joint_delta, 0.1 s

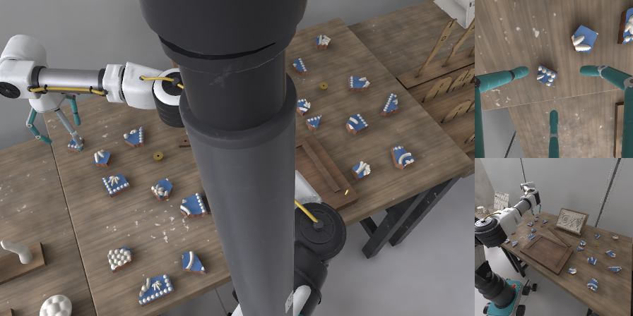R joints 103 20 -95 52 97 -91 -78, 783 -202 70, -1 1 -100, -33 94 2, 93, tips 0 -52 199, 46 27 199, -46 27 199. Torso joints 254. Base. Camera 15 95 997, 30 -45 -84, -83 -56 0

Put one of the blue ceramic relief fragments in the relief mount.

R491456503421491499432469t500519498i476486497m524486497 B500500500
